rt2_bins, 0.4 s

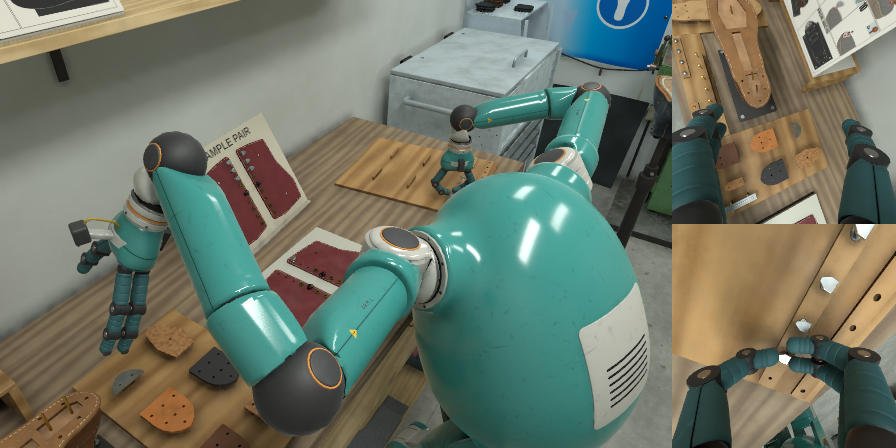R 412 -332 842, 0 0 -100, -57 -82 0, 7, tips 0 -13 128, 12 11 129, -12 12 130. L 244 625 1129, 20 54 -82, 98 -7 19, 126, tips 0 75 145, 12 -74 147, -12 -74 147. Base. Camera -338 676 1611, 64 -50 -58, -62 -79 0

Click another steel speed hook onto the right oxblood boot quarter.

0 128 128 137 128 128 128 245 128 128 129 128 128 128 128 128 128 128 128 128 128 128 128 0 128 128 128 128 128 128 128 128 128 128 128 128
